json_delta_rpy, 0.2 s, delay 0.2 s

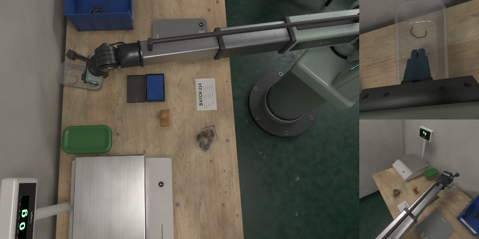R 682 850 55, 43 35 -83, 64 -77 0, 1. Camera 185 893 1035, 14 -16 -98, -73 -68 1

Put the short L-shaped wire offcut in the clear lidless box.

{"arm": {"position": {"x": 0.0, "y": 0.2, "z": -4.8}, "grip": 0.16}}
